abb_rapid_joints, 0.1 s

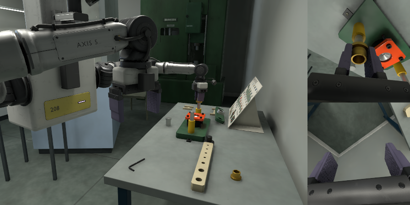R joints 107 33 -86 99 106 -100 86, 504 -125 1138, 0 0 -100, 30 96 0, 94. L joints 64 92 -64 81 91 -90 -147, 369 703 981, 0 0 -100, 69 -72 0, 27. Torso joints 291. Base. Camera 791 -517 1288, -50 82 -26, 85 52 1
T_ROB_R: MoveAbsJ [106.7,32.7,-86.4,99.1,106.0,-100.0,85.5], vmax, fine, tool0;
T_ROB_R: g_MoveTo 94.0;
T_ROB_L: MoveAbsJ [63.6,92.5,-64.2,81.2,91.0,-89.8,-147.1], vmax, fine, tool0;
T_ROB_L: g_MoveTo 27.2;
Set_torso [291.0];
Set_base [0.0,0.0,0.0];

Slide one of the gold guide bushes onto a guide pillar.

T_ROB_L: MoveAbsJ [63.1,92.5,-64.7,81.3,91.2,-88.8,-147.0], vmax, fine, tool0;
T_ROB_L: g_MoveTo 0.0;
